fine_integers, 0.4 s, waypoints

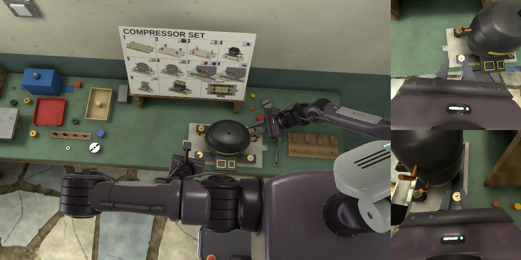R 430 72 58, -10 74 -67, 99 13 0, 21. L 292 305 129, 56 -10 -82, -17 -98 0, 32. Base. Camera -15 275 1339, 32 2 -95, 5 -100 0
43025,7189,5826,-15898,-18184,-7156,2063,29185,30536,12950,29336,-2536,9205,3229,0,0,0

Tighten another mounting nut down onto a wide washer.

43061,7291,5752,-12689,-20071,-5787,2063,29174,30545,12948,29338,-2541,9206,3229,-7,6,0
